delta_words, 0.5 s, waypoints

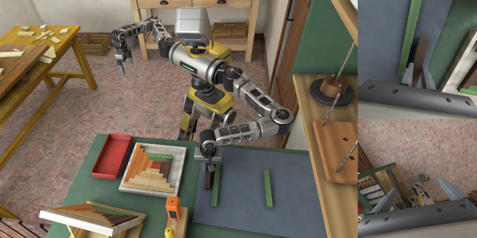R -393 874 1299, 0 100 0, 27 0 96, 110. L 49 977 618, 0 100 0, -99 0 15, 21. Base. Camera 1049, -6 72 69, 100 8 0

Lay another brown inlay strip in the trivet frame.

R right 0 L left 111 up 1 away 26 cw 1 close 9
